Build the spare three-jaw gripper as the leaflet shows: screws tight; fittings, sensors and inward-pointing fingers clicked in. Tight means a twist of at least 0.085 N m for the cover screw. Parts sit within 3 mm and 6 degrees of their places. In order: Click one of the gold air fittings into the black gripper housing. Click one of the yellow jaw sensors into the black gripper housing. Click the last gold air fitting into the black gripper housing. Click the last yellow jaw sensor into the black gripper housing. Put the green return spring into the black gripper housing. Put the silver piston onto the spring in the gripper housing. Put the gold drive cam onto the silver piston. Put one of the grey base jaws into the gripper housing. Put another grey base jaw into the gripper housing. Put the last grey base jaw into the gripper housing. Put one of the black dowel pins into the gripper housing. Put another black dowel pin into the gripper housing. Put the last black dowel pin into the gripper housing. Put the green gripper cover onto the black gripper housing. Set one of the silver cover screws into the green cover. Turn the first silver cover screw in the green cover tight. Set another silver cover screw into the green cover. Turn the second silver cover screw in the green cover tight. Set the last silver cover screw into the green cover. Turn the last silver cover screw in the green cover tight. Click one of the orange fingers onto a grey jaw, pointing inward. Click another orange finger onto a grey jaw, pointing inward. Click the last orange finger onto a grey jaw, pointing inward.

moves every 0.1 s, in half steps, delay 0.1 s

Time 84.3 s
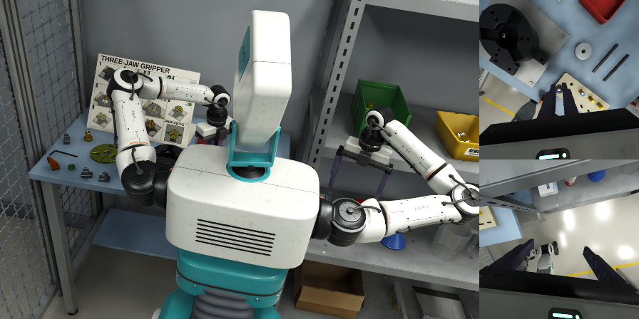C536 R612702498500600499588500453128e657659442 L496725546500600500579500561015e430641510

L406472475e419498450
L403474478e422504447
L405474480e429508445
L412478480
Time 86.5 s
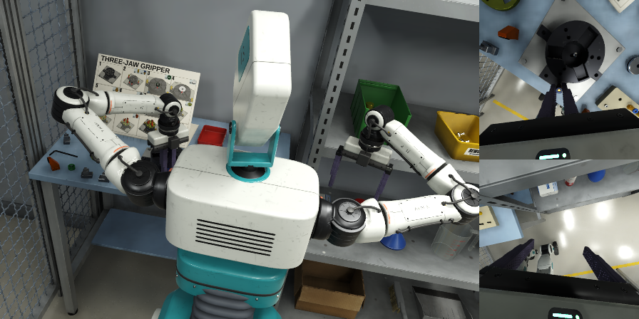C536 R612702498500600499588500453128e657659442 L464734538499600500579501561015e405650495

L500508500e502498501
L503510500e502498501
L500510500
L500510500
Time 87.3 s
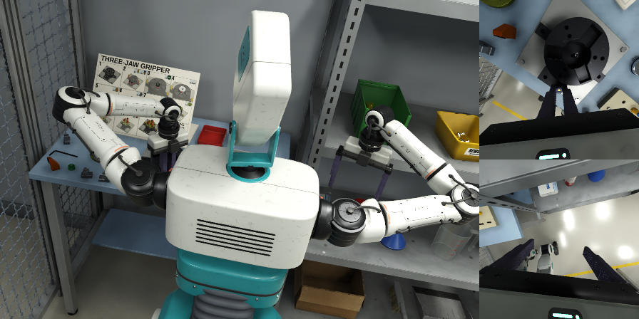C536 R612702498500600499588500453128e657659442 L464737538499600500579501561015e406650496

hold
hold
L502504501
L502498501
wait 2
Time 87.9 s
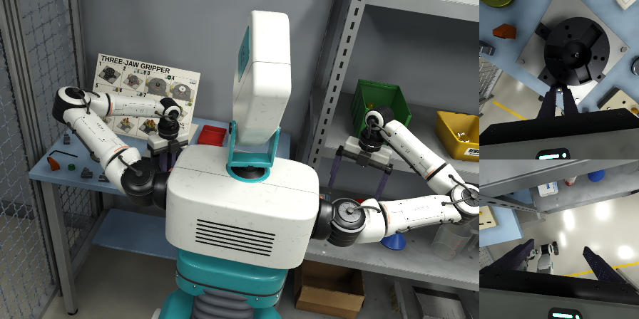C536 R612702498500600499588500453128e657659442 L464737538499600500579501561015e406650496

hold
hold
hold
L502498501500500500514
L502498501500500500509
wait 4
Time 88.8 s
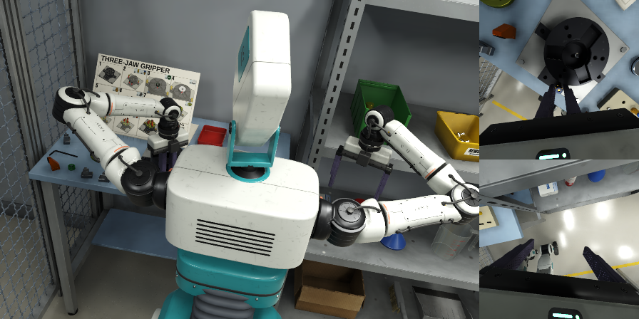C536 R612702498500600499588500453128e657659442 L464737538499600500579501561024e406650496

L498490499
L498472499
L498456499
L500444500
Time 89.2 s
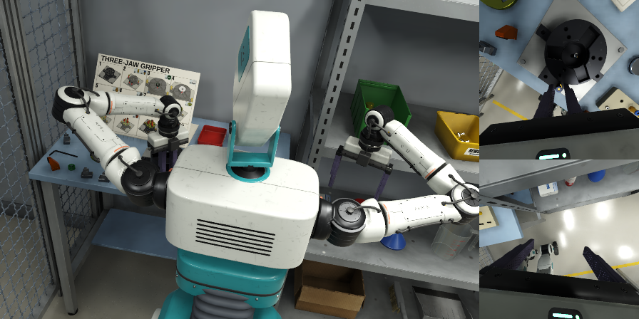C536 R612702498500600499588500453128e657659442 L464733538499600500579501561024e405649495

L512444502
L532448506500494500500e524470512
L555468510500490500507e544464529
L579492515500490500500
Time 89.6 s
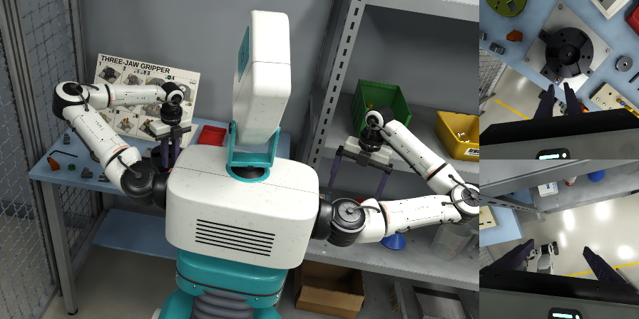C536 R612702498500600499588500453128e657659442 L469721539499600500577500563024e410643497

L595510515498492499500
L600514511498492499500
L600512509500490500500
L602510510501490498500
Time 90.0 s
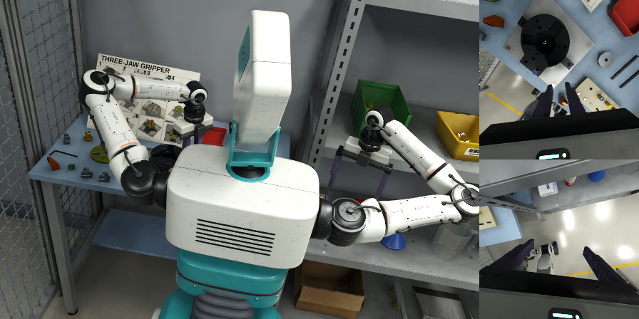C536 R612702498500600499588500453128e657659442 L489723541499600499573502568031e427640509

L602508513501490498500e588492535
L601504514501490498500e592494531
L601504514501490498500e592502525
L599510513501492498500e593510521
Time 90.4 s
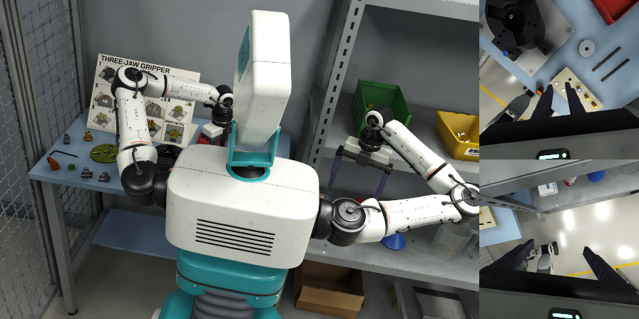C536 R612702498500600499588500453128e657659442 L511724544499600499567501574031e448640516

L593516511501492498500
L584518508501490498500
L562522508501492498500
L532528506501494498500
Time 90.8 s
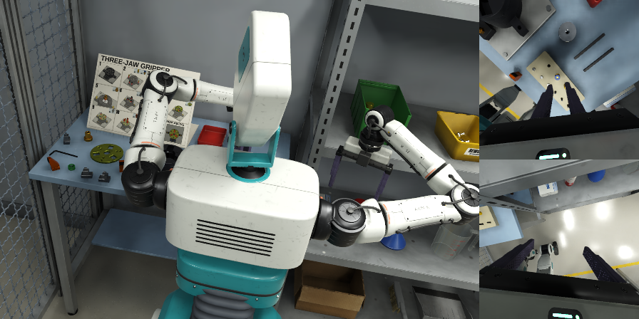C536 R612702498500600499588500453128e656659442 L531728546499600499562502578031e465644519

L509526505
L499514504
hold
hold
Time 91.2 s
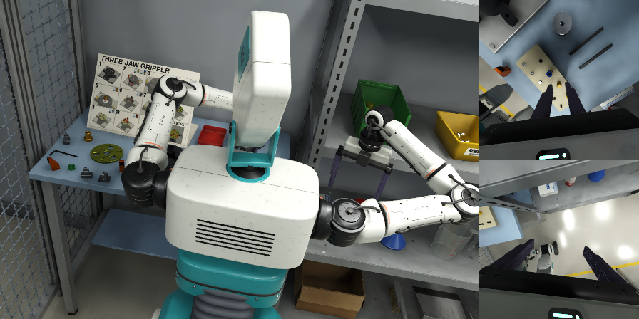C536 R612702498500600499588500453128e656659442 L533732547500600499561501580031e467646519

hold
hold
L503512500
L504526498
L501532498
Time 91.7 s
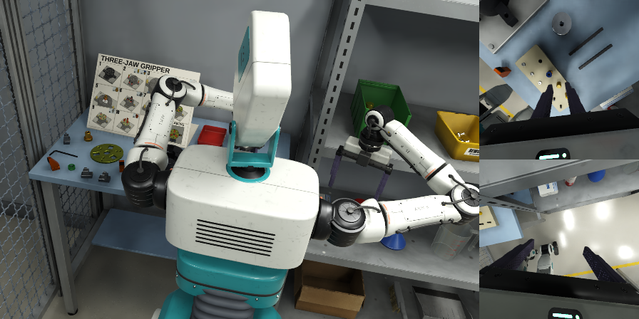C536 R612702498500600499588500453128e657659442 L533734547500600499561501579031e467647520

L500526500
L500518500
L500510500
hold
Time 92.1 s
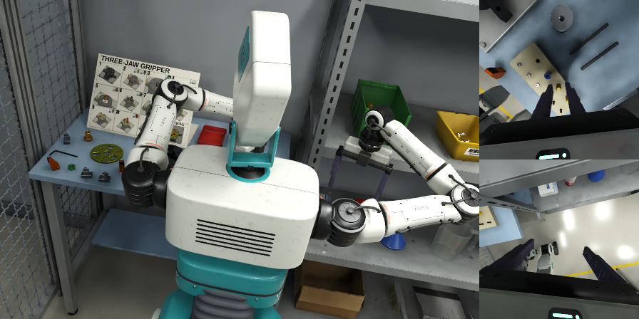C536 R612702498500600499588500453128e657659442 L533739547500600499561501580031e467649520

hold
L500500500500500500468
hold
hold
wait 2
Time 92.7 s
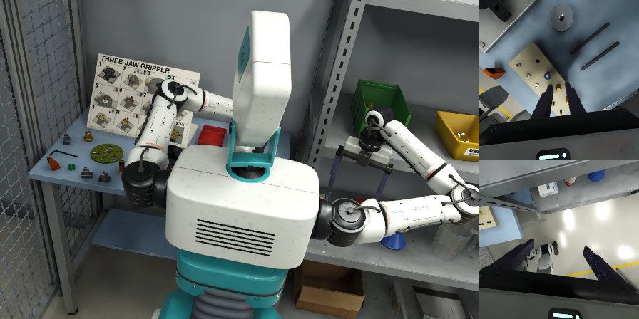C536 R612702498500600499588500453128e657659442 L533739547500600499561501580013e467649520

hold
hold
hold
L500480500
L497458500
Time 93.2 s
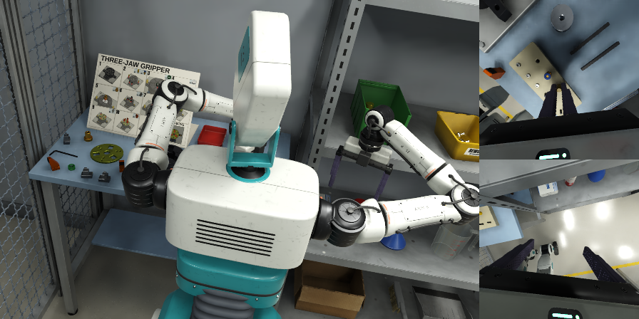C536 R612702498500600499588500453128e657660442 L533739547500600499561501580012e467649520

L487442502500496500500
L471436507500492500500e472462490
L440446512500488500500e448462487
L411464516500488500500
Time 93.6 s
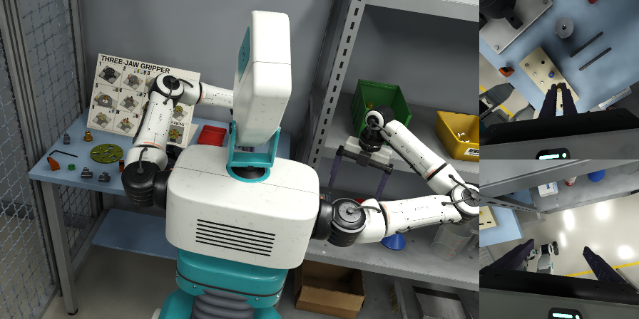C536 R612702498500600499588500453128e657659442 L529726548500600500557500582012e460641518

L399474517499488502500
L398474519499488502500
L398472519499488502500
L398472519499488502500
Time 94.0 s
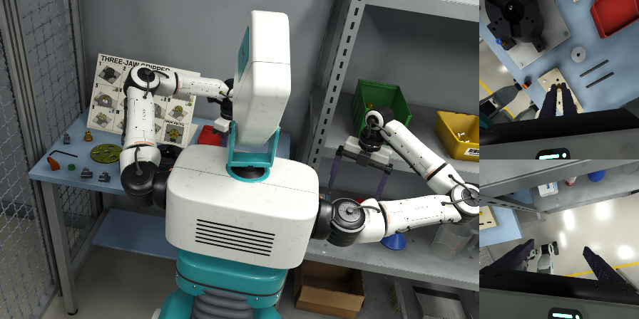C536 R612702498500600499588500453128e657659442 L507720552500600500549500587012e441639514

L398474519499488502500e431490470
L402480517499488502500
L429506513500488500500
L457538508502490501500
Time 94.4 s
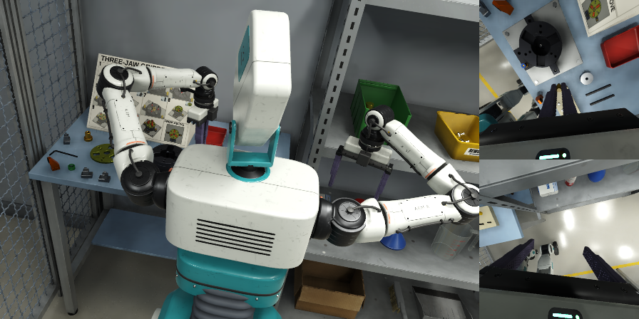C536 R612702498500600499588500453128e657659442 L486715555501600499541501591012e428639508

L482556503500494503500
L497560503
L502552501
L499538502
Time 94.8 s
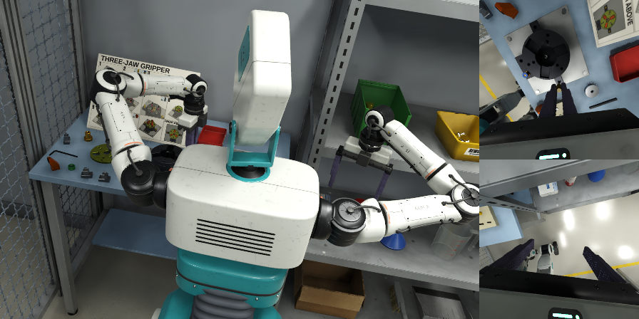C536 R612702498500600499588500453128e657659442 L482727556499600499538501593012e427644510

L498520499
hold
L500500500
L502500501
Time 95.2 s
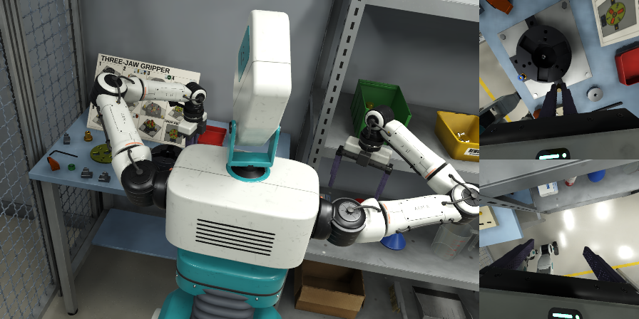C536 R612702498500600499588500453128e657659442 L482731556500600499538501593012e427645510

hold
hold
L500500500
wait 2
L500502500
L500504500
L500506500
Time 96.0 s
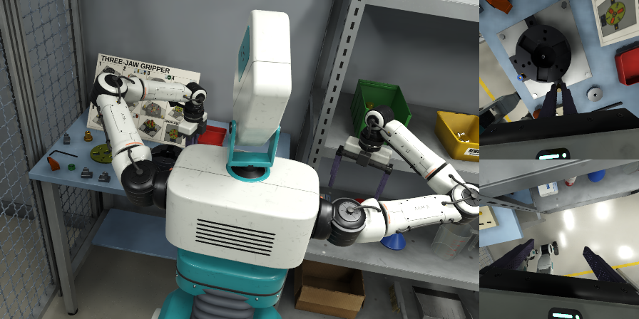C536 R612702498500600499588500453128e657659442 L482731556500600499538501593012e427645510

L501506498
L501506498
L501506498
L500508500
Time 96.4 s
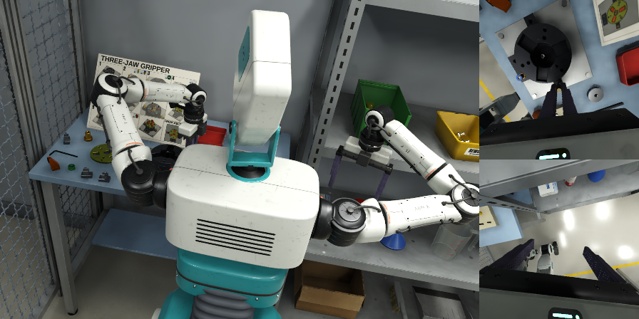C536 R612702498500600499588500453128e657659442 L483732556500600499538501593012e427645511

L499510502
L499508502e503496500
L499508502
L499510502
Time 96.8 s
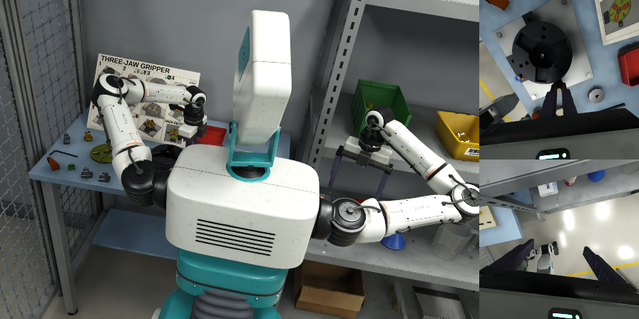C536 R612702498500600499588500453128e657659442 L483734556500600499538501593012e427645511

L499512502
L499510502
L500508500
L497510500
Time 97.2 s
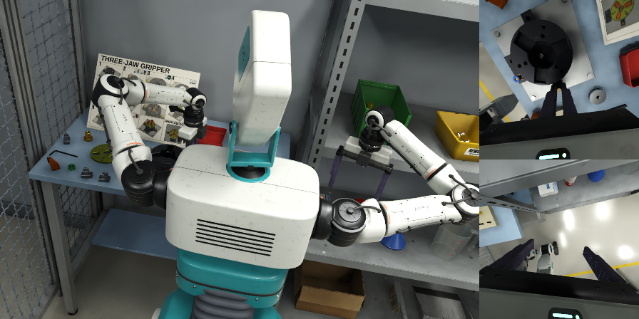C536 R612702497500600499588500453128e657659442 L483736556500600499538501593012e427646511

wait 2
L497502500
L497498500
L499496502
hold
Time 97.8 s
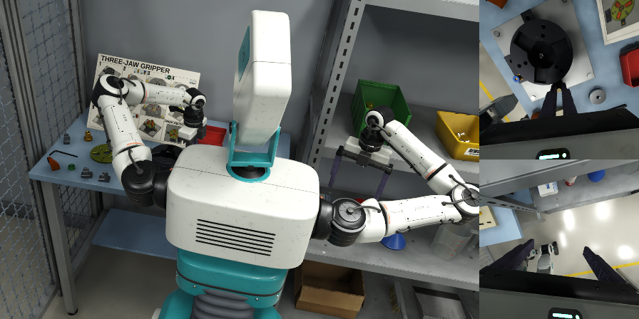C536 R612702498500600499588500453128e657659442 L483736556500600499538501593012e427646511

hold
hold
hold
L500500500500500500500
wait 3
L500500500500500500514
L500500500500500500511
hold
hold
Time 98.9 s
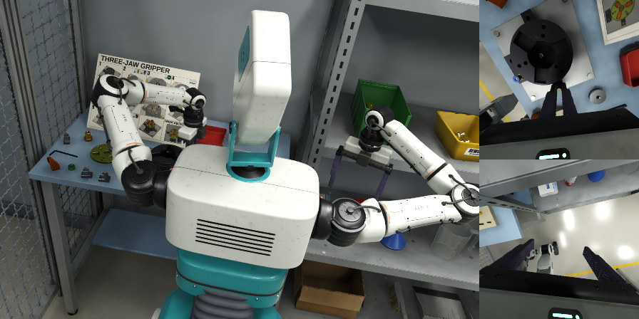C536 R612702498500600499588500453128e657659442 L483736556500600499538501593024e427646511

L500492500
L499472502
L499450502500502500500
L500438500500506500500
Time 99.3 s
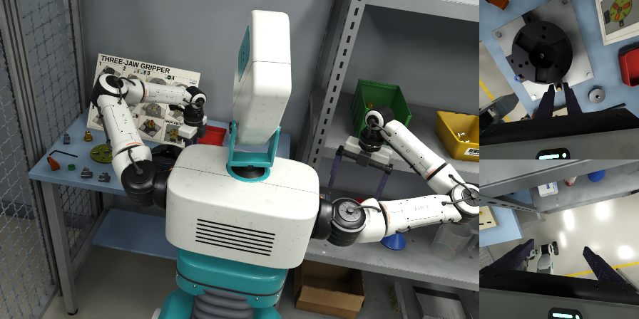C536 R612702498500600499588500453128e657659442 L483731556500600499538501593023e427644510

L511442496500518500511
L542462491500540500500
L574484487500556500500
L591504482499560502500e563498527
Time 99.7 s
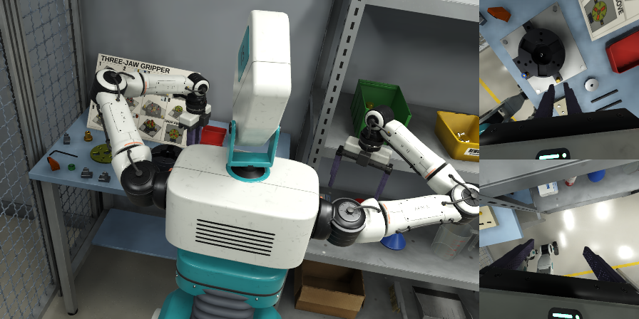C536 R612702498500600499588500453128e657659442 L489721555500600500557500582033e431641511

L596514482499560502500e572500527
L599516482500560500500
L598520483501560498500
L591528485501558498500
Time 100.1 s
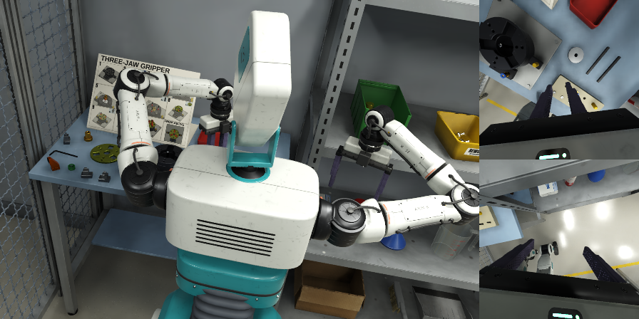C536 R612702498500600499588500453128e656659442 L509724551499600499587501548034e447643517

L573534488501552498500
L539534494501540498500
L514528499500524500500
L503516500500510500500
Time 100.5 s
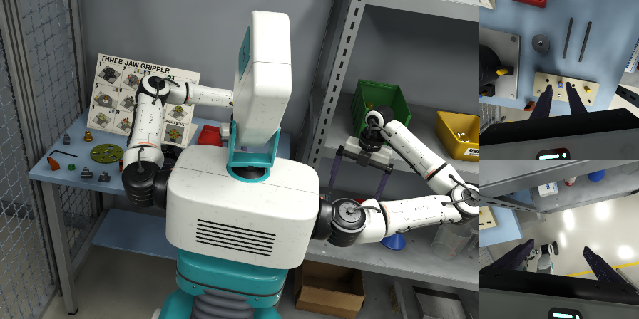C536 R612702498500600499588500453128e656659442 L522731549499600500599501516034e456648520

hold
L500502500
hold
hold
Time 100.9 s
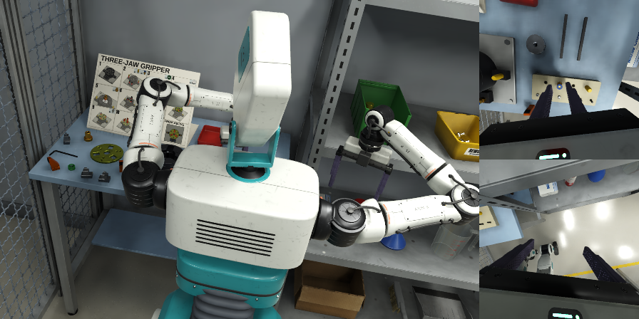C536 R612702498500600499588500453128e657659442 L522732550499600500599501513034e456649520

hold
L501514496
L502528491
L502532494
L501528498e502506501
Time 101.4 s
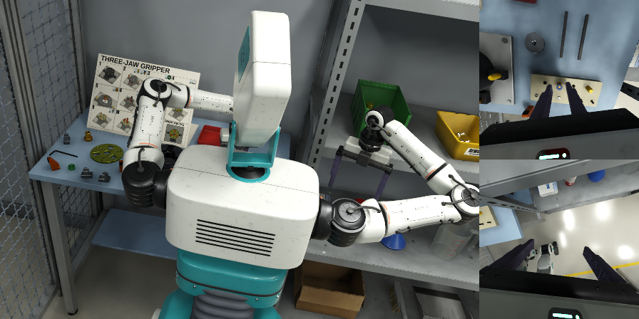C536 R612702498500600499588500453128e657660442 L523736548499600500599501513034e456651521

L500518500
L500508500
hold
hold
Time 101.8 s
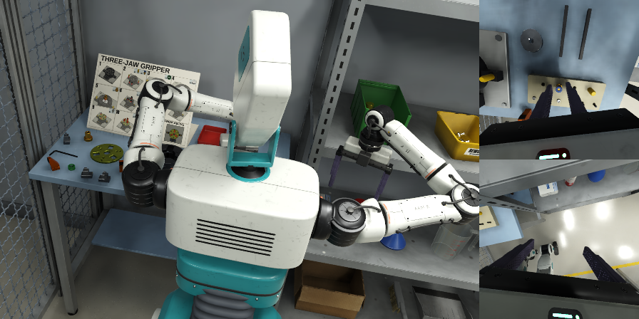C536 R612702498500600499588500453128e657659442 L523739548499600500599501513034e457651521

L498500499500500500465
hold
L500500500
hold
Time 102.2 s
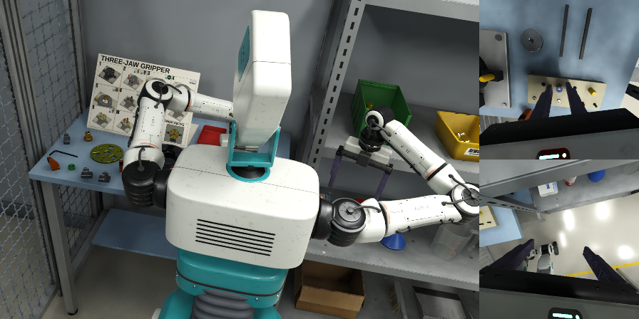C536 R612702498500600499588500453128e657659442 L523739548499600500599501513020e457651521

hold
hold
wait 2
L500482500
L498462499
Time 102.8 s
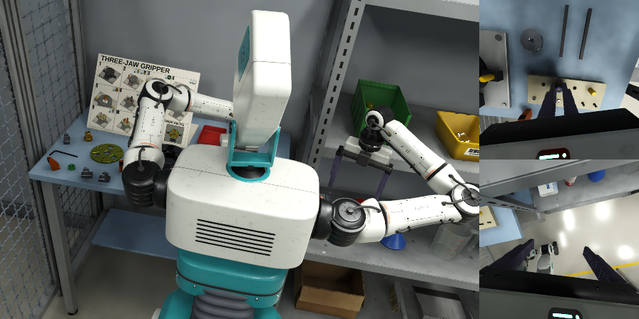C536 R612702498500600499588500453128e657659442 L523738548499600500599501513015e457651521

L484448497
L464444496
L436452493
L416466492
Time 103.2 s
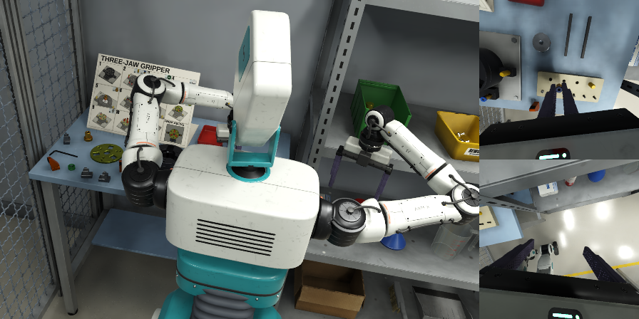C536 R612702498500600499588500453128e657659442 L515727547499600500599501513015e448645518

L404474490e412484470
L400478489e413484463
L403476488
L404474490
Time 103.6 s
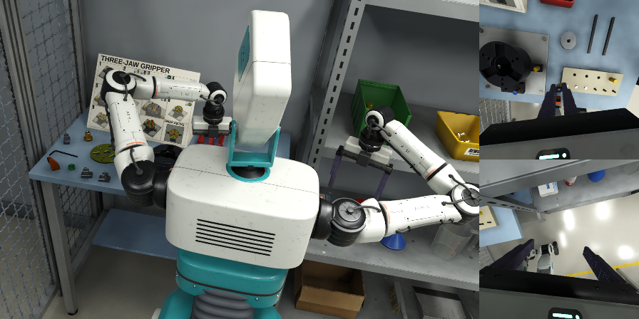C536 R612702498500600499588500453128e657659442 L494722545500600500599500513015e428642510

L403476488
L401480487
L398484487
L397488486e431516442
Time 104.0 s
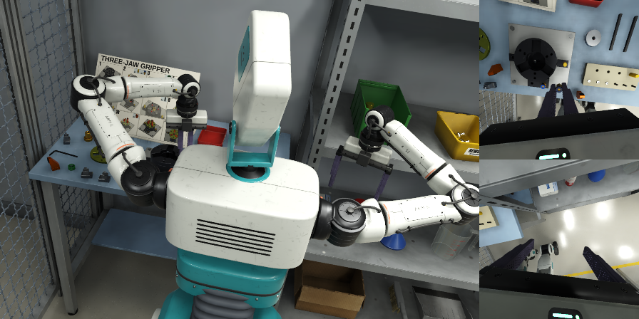C536 R612702498500600499588500453128e657659442 L472717543500600500599500513015e411645499

L401492487e437520441
L411498488e447520445
L441524492
L473550498
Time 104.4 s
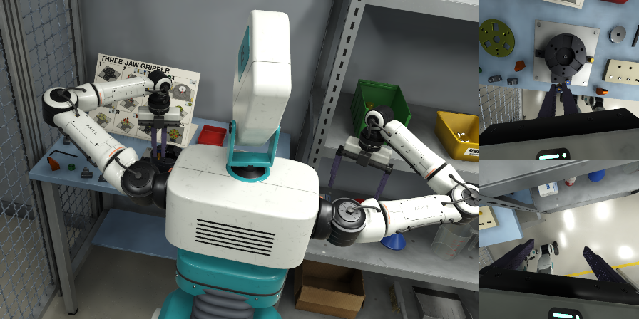C536 R612702498500600499588500453128e657659442 L454718540500600500599500513015e400650488

L492562501
L499558502
L500548500
L501536498
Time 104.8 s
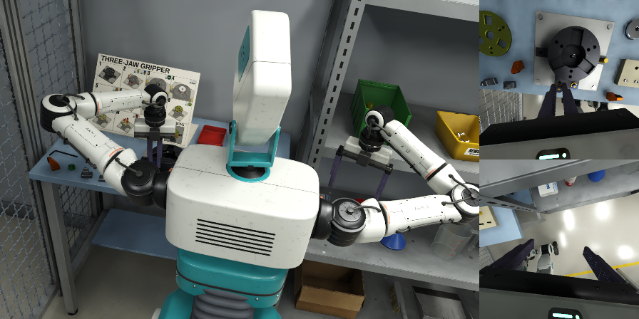C536 R612702498500600499588500453128e657659442 L453730540499600500599501513015e399654489

L503520500
hold
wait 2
L500498500
hold
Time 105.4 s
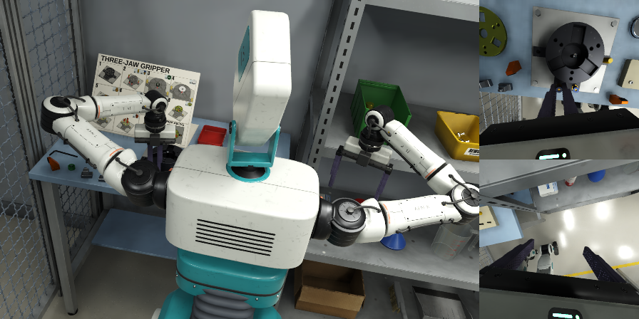C536 R612702498500600499588500453128e657659442 L453733540499600500599501513015e399654489

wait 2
L501500498
L501502496
L501504496
L500506500
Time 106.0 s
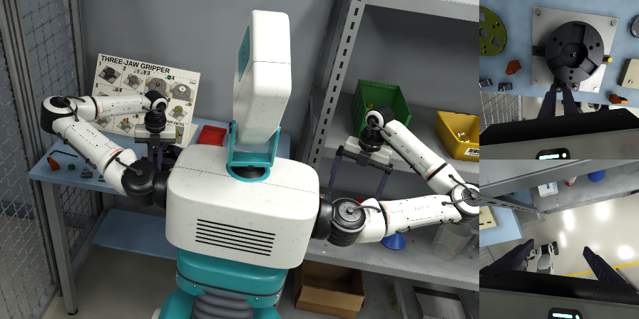C536 R612702498500600499588500453128e657659442 L453733539499600500599501513015e399655489

L500508500
L498508499
L498510499
L500510500
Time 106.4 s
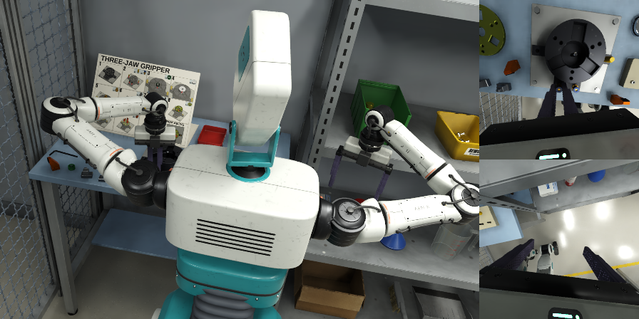C536 R612702498500600499588500453128e657659442 L453735539499600500599501513015e399655489

L500512500
L502512501
L502510501
L500510500
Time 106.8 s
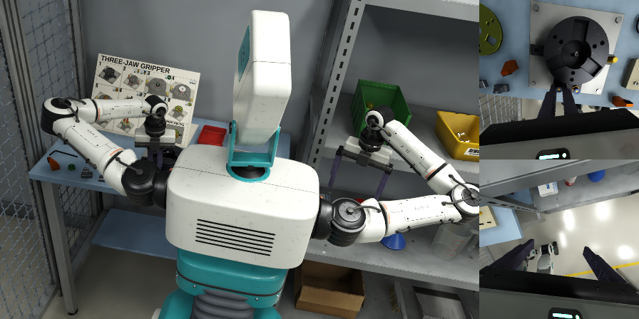C536 R612702498500600499588500453128e657659442 L453737539499600500599501513015e399656490

L501510498
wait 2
L501504498
L501500498
L501498498
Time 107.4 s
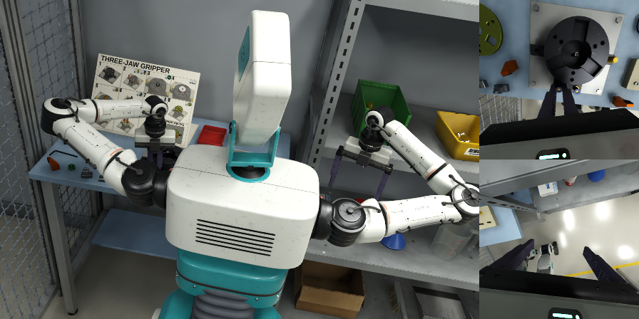C536 R612702498500600499588500453128e657659442 L453737539499600500599501513015e399656490

hold
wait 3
L501498498498500499515
L501498498498500499510
hold
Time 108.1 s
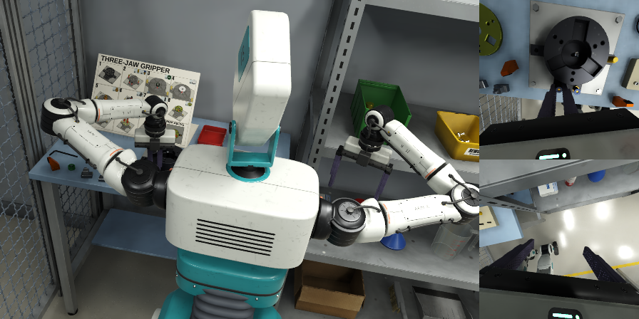C536 R612702498500600499588500453128e657659442 L453737539499600500599501513023e399656490

hold
L499488502
L499468502e498484493
L500450500
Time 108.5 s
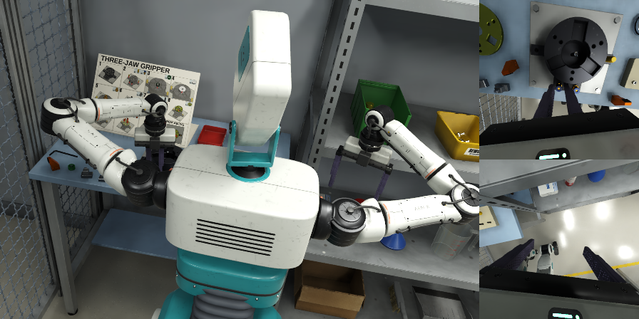C536 R612702498500600499588500453128e657659442 L453734539500600500599500513025e399654489

L500440500
L517444501500500500507
L544456503
L573472507
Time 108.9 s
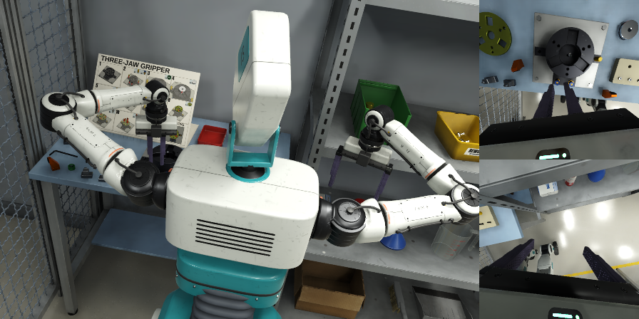C536 R612702498500600499588500453128e657659442 L457722540500600500599500513025e401650490

L596492508e560468556
L607506509e572468561
L609510508
L610510506
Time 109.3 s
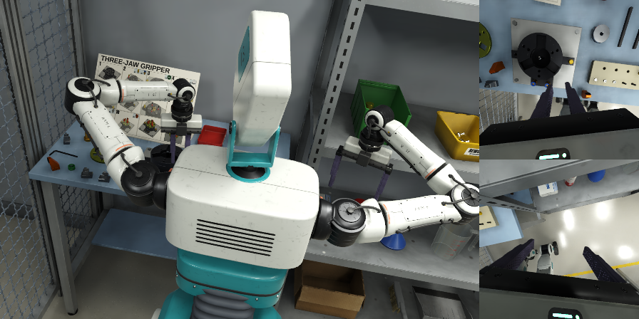C536 R612702498500600499588500453128e657659442 L480722541499600499599501513032e417644503

L609510511
L607508512
L609508508e591492538
L607508507
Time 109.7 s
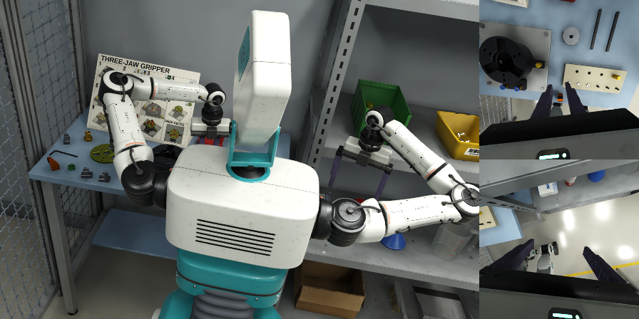C536 R612702498500600499588500453128e656659442 L503724543499600499599501513032e437643514

L606508508
L606508508
L607508509
L604510510
